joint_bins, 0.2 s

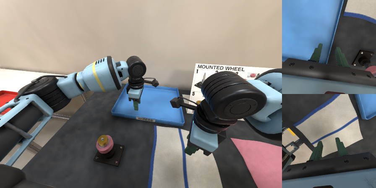R joints 122 36 -80 128 100 -97 22, 366 -117 996, 0 1 -100, 94 -33 0, 40. L joints 114 24 -79 88 87 -99 -28, 545 99 960, 1 -1 -100, -100 2 -1, 40. Torso joints 400. Base. Camera 201 16 1316, 77 14 -63, 18 -98 0

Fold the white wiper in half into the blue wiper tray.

124 158 132 143 129 126 111 92 126 124 125 152 131 130 156 93 128 128 128 128
